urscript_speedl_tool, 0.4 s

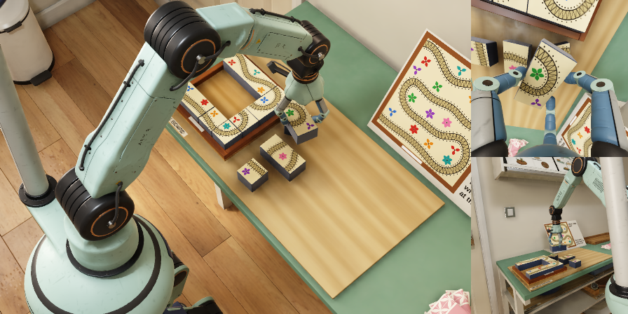R 83 1216 879, -1 100 2, 91 0 41, 60, tips 0 -48 147, 27 18 145, -28 18 145. Base. Camera 1345, -6 85 53, 100 7 0

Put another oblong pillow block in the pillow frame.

speedl(in_tool([0.110, -0.053, 0.004, 0.02, 0.00, -0.72]), a=5)
rq_move(175)
set_thumb([0.000, 0.000, 0.000])
set_index([0.000, 0.000, 0.000])
set_middle([0.000, 0.000, 0.000])
set_base([0.000, 0.000, 0.000])
